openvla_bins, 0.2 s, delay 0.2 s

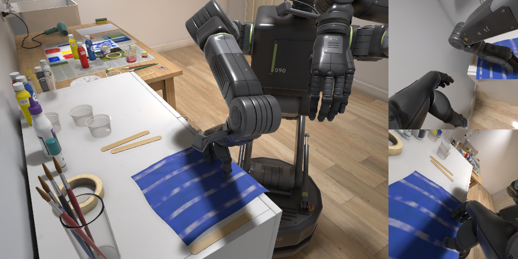R 57 86 667, 8 80 59, -49 -49 73, 51, tips 15 14 125, 21 80 126, 4 79 125, -12 80 122, -27 82 109. L 259 -61 600, 4 82 58, 24 -57 79, 92, tips 15 7 124, 21 -100 125, 4 -101 125, -12 -101 122, -28 -101 104. Camera 482, -4 -82 -58

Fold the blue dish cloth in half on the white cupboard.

119 118 127 119 156 149 135 128 128 129 128 127 128 128 128 128 128 128 128 128 128 128 119 132 123 128 134 132 148 128 123 128 128 133 128 128 134 128 128 134 128 127 134 128
